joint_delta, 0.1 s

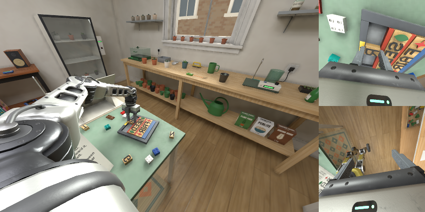R joints -3 115 31 113 -56 103 -146, 312 -345 1241, 0 0 -100, 0 -100 0, 110. L joints 75 65 -107 55 -76 72 4, 396 549 860, -17 -5 -98, 30 -96 0, 41. Torso joints 485. Base. Head 40 36. Camera 107 56 1374, 62 52 -59, 64 -77 0

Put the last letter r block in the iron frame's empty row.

L500500500500500500500514
